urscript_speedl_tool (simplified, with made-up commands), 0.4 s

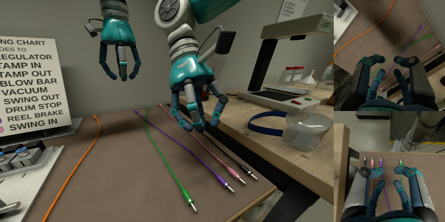R 66 115 186, 22 86 -45, -90 36 26, 32, tips 0 -22 123, 22 0 123, 0 23 123, -23 0 123. L -128 43 337, -6 100 5, -43 -7 90, 32, tips 0 22 124, 22 0 123, 0 -23 123, -23 0 123. Base. Head 0 25. Camera 250, 0 42 91, 100 0 0

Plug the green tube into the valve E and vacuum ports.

right: speedl(in_tool([0.067, 0.051, 0.140, 0.44, 0.39, -0.07]), a=5)
right: rq_move(191)
right: set_thumb([0.000, 0.000, 0.000])
right: set_index([0.000, 0.000, 0.000])
right: set_middle([0.000, 0.000, 0.000])
right: set_ring([0.000, 0.000, 0.000])
left: speedl(in_tool([-0.079, 0.109, 0.084, -0.38, 0.33, 0.32]), a=5)
left: rq_move(190)
left: set_thumb([0.000, 0.000, 0.000])
left: set_index([0.000, 0.000, 0.000])
left: set_middle([0.000, 0.000, 0.000])
left: set_ring([0.000, 0.000, 0.000])
set_base([0.001, 0.000, 0.001])
set_head([0.00, 0.00])
